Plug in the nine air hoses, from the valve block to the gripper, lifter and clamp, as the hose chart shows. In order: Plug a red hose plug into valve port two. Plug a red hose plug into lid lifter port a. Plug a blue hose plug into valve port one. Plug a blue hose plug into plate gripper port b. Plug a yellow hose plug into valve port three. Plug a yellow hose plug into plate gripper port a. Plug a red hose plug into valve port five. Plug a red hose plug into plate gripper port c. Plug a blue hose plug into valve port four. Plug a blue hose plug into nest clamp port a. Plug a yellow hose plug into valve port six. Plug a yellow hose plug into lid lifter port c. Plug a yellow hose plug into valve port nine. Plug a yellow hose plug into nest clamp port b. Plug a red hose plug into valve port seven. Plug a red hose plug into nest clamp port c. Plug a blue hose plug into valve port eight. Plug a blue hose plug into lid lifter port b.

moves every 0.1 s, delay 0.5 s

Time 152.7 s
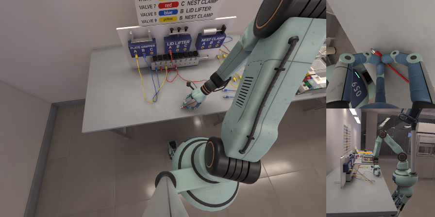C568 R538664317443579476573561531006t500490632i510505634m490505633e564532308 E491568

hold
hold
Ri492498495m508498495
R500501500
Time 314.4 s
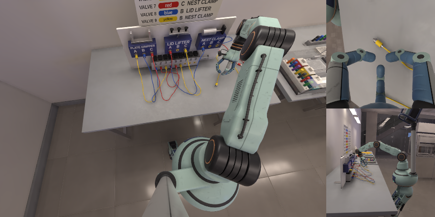C568 R601650368480585450532553578024t500480632i517510633m483510633e582565325 E491568

R493520484500501501500
R494520485
R496517490
R497513494
R498509497
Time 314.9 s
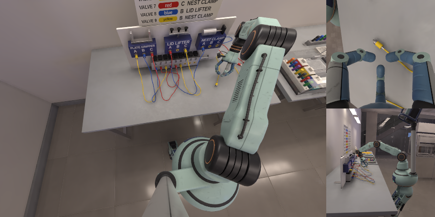C568 R600653366480585451532553578024t500480632i517510633m483510633e582564325 E491568

R499505498
hold
hold
hold
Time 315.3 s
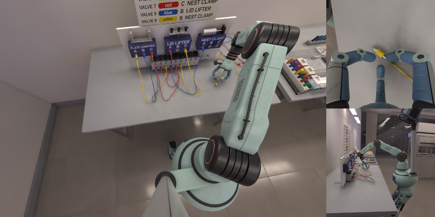C568 R597661361479584451533554578024t500480632i517510633m483510633e582562324 E491568

R501501500501500500500
hold
R500503500501500499500
R500506501
R500506501
